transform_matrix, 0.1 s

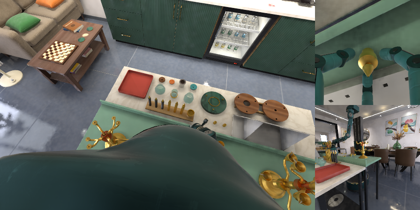R 385 -147 797, 0 0 -100, -82 -57 0, 46, tips 0 -32 152, 27 15 152, -27 16 152. Base. Camera 91 18 1719, 44 13 -89, 28 -96 0
matrix: 0.572 -0.821 -0.002 0.385 -0.821 -0.572 0.001 -0.147 -0.002 0.001 -1.000 0.797; gripper: 0.046; thumb: 0.000 -0.032 0.152; index: 0.027 0.015 0.152; middle: -0.027 0.016 0.152
base: 0.000 0.000 0.000

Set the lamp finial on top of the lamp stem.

matrix: 0.571 -0.821 -0.001 0.385 -0.821 -0.571 0.000 -0.147 -0.001 0.001 -1.000 0.791; index: 0.027 0.016 0.152; middle: -0.027 0.015 0.152
